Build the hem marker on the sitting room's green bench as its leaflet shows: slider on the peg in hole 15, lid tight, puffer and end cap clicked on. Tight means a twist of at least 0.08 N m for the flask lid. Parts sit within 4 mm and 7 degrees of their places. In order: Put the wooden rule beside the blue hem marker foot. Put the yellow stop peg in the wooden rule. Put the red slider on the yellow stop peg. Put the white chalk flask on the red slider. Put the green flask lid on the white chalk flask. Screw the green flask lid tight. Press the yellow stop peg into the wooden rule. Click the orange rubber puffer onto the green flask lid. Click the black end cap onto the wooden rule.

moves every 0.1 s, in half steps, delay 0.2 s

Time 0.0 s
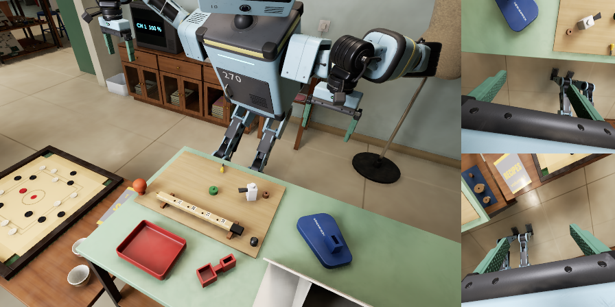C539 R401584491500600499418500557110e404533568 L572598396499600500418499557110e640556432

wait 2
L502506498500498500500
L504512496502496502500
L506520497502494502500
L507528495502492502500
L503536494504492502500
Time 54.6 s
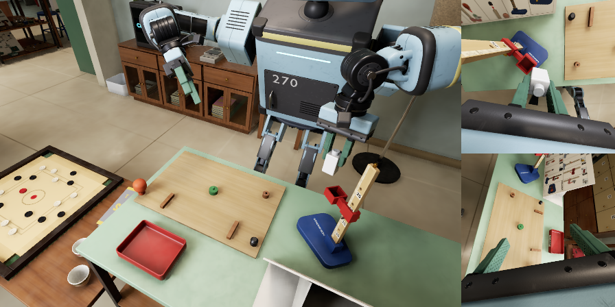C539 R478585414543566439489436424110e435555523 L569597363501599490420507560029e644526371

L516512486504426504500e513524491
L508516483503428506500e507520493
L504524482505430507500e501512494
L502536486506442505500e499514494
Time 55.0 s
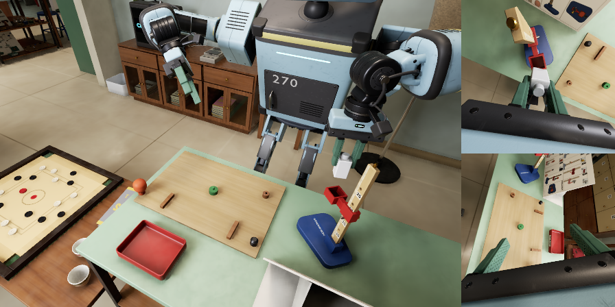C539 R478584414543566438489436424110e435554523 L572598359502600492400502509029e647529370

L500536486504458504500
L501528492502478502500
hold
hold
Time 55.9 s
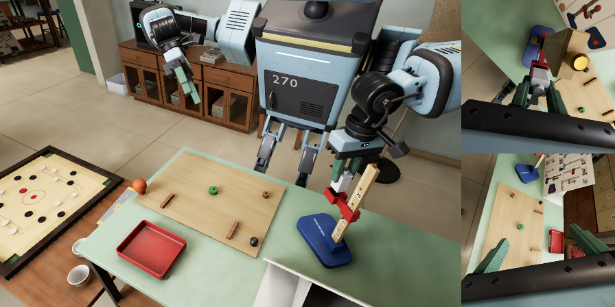C539 R478585414543566438489436424110e435555523 L573605357501600495403500476029e646532369

L500514498
L500512500
L500512500
hold
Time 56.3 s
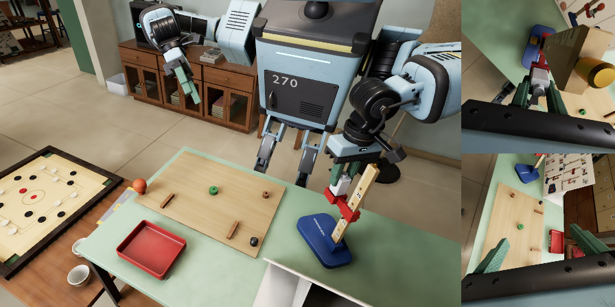C539 R478585414543566438489436424110e435555523 L573609356501600495403500476029e646534368

L500502500
hold
hold
L500506500
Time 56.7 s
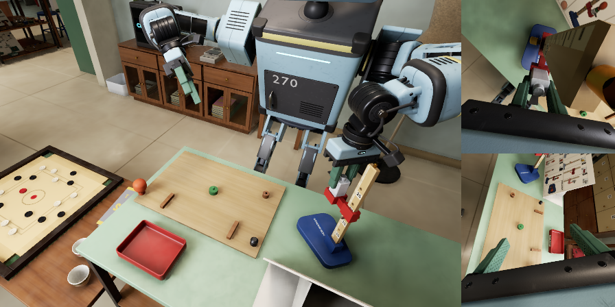C539 R478585414543566438489436424110e435555523 L573610357501600495403500477029e646534368

L500514500
L500518500
L502516500
L502510500
hold
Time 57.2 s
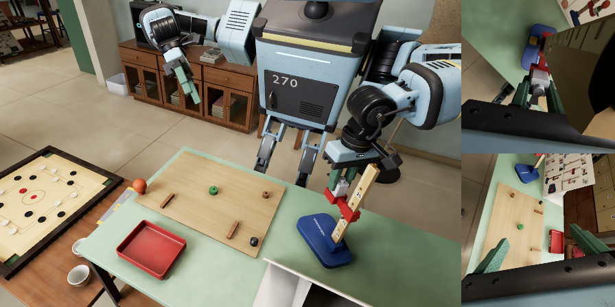C539 R478585414543566438489436424110e435555523 L573613357501600495403500477029e645536367

hold
hold
L500504500500500500527
hold
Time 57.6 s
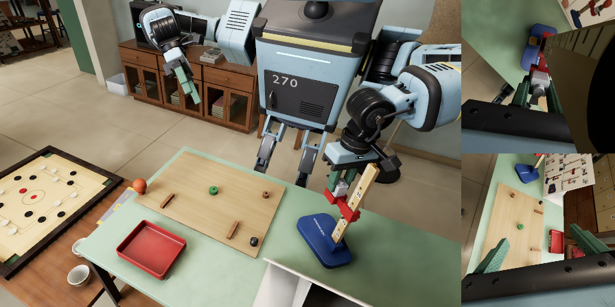C539 R478585415543566438489436424110e435555523 L573614357501600495403499477029e646536367

hold
hold
L500486500
L500466500
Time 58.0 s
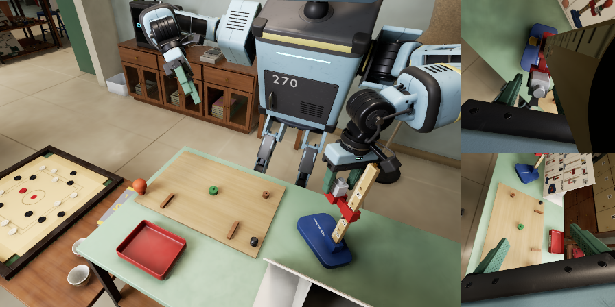C539 R478585414543566438489436424110e435555523 L573614357501600495403499477056e646536367

L495446506500498498500e499470510
L492434521504498496500e492462513
L468448537510496497500
L432484551518494498500
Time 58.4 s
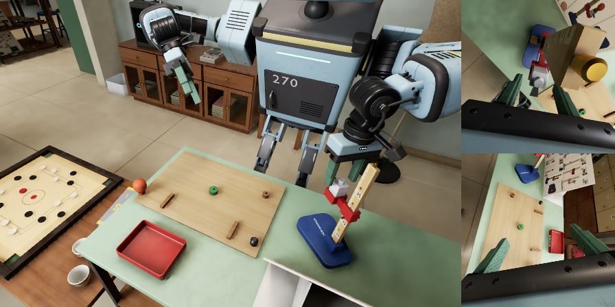C539 R478584414543566438489436424110e435554523 L572604358502600496403501476056e645531369

L406520550522494498500
L399550539522494502500e399530483
L398562529518494504500e403540487
L398564527515496506500e404548491
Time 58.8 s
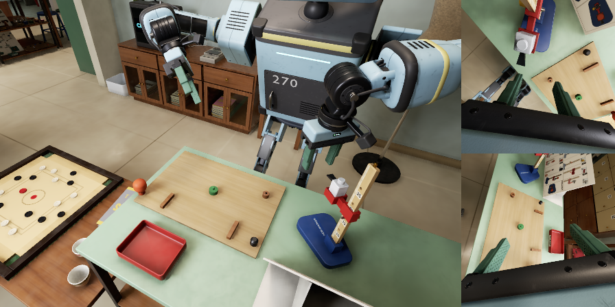C539 R478585414543566438489436424110e435555523 L552608369502599513404505471056e628533366

L398564529515494506500e408556496
L400564527515494508500e415560503
L402572527515492508500e417566509
L400570527513492509500e418566517
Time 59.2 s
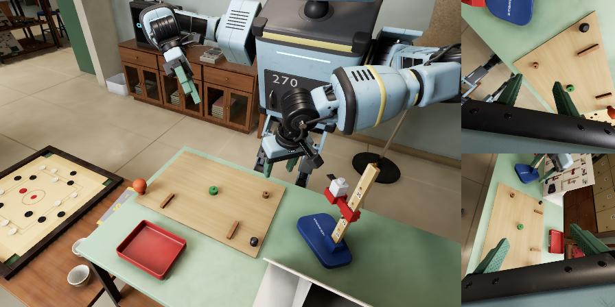C539 R478585414543566438489436424110e435554523 L533620374498597523405505469056e607545365

L400572531511492509500
L402572531509490509500
L402570531509488511500
L400568531507488511500
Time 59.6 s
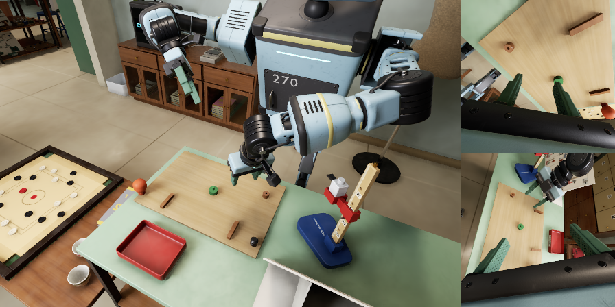C539 R478585414543566438489436424110e435554523 L511635381491594532407504463056e589560371

L421552523505490509500
L460526512
L492506499
hold
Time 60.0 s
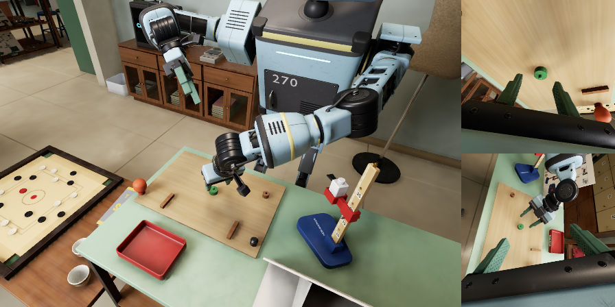C539 R478585415543566438489436424110e435554523 L495645386484592535410501457056e577572379

hold
hold
hold
L500502498
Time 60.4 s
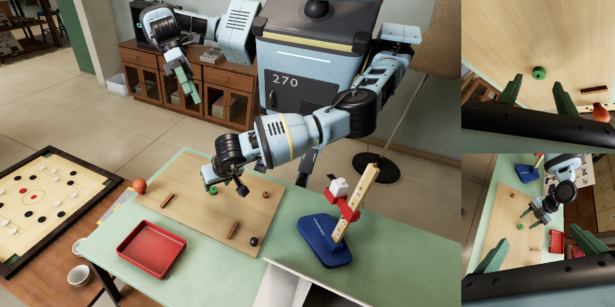C539 R478585414543566438489436424110e435554523 L496645386484592535410500457056e577572379

hold
hold
hold
L495518508e491506507
L490538515e484518514
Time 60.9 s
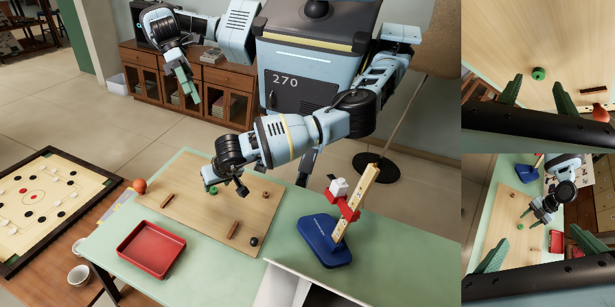C539 R478585414543566438489436424110e435554523 L496646386483592535410500457056e577572379

L490540517e486524515
L493530511e491520513
L495526509e493516511
L495526509e493516511
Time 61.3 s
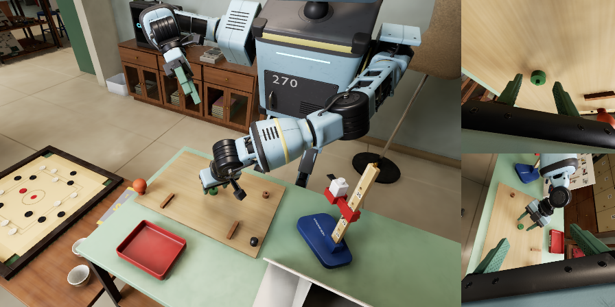C539 R478584414543566438489436424110e435555523 L494653389484592535410500457056e574576382

L497516508e495510508
hold
L500502500
L500502500
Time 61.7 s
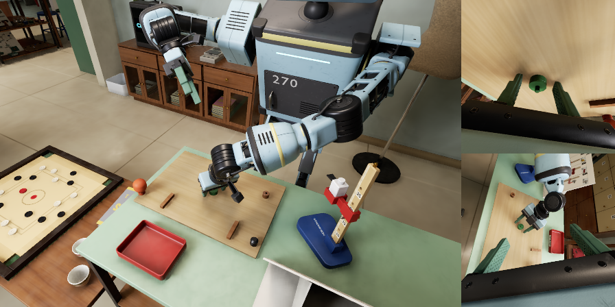C539 R478584414543566438489436424110e435554523 L493656390483592535410500457056e573578384

L500502500500500500460
L500502500500500500460
L500502500500500500460
L500502500500500500463
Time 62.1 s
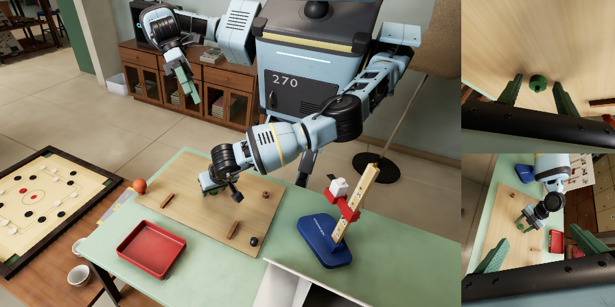C539 R478585414543566438489436424110e435554523 L493656390483592535410500457045e573578384

hold
hold
L500498500
L500484500
L500464500
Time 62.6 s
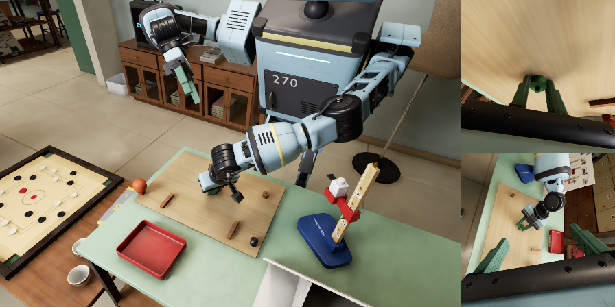C539 R478585414543566438489436424110e435554523 L493656390483592535410500457028e573578383

L500454500
L500456500
L500474500
hold
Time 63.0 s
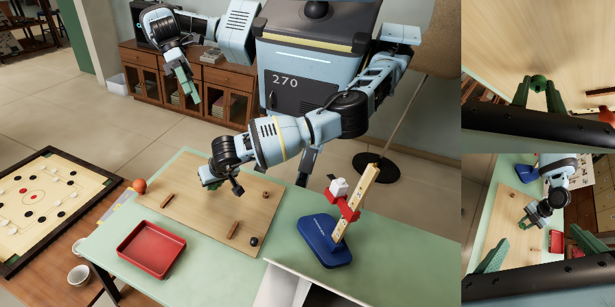C539 R478585414543566438489436424110e435554523 L493648390483592534410500457028e575573381

L500500500
hold
L506496499500506500500
L542472485498530500500
L580444467498554498500e542456462
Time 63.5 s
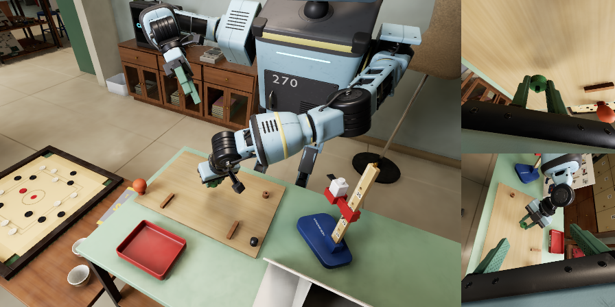C539 R478585414543566438489436424110e435554523 L493647390483592535410500457028e575572381

L599432459498566498500e553446460
L603432461498568498500e554450464
L601430463498568498500e554452468
L599430465498568496500e551452474
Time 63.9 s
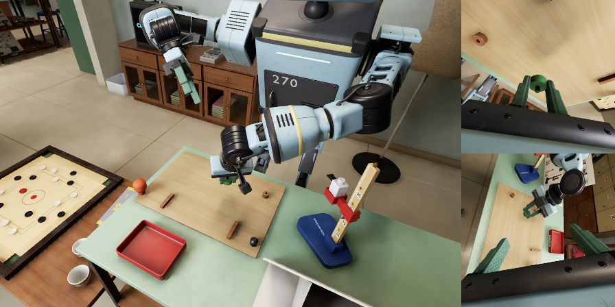C539 R478584414543566438489436424110e435554523 L513633382500593536400500502028e586562372

L597428462498568496500e551452479
L597426460498568496500e552448484
L599424457498568496500
L604430453499568494500
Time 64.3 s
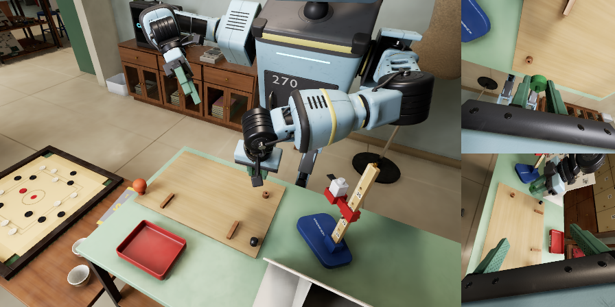C539 R478584414543566438489436424110e435554523 L531620376516594531410501544028e598551367

L602426453501568494500
Re502500500 L600430455501568494500e567454493
L600444455501568494500e573454498
Re498506498 L598466455500568496500e574456502
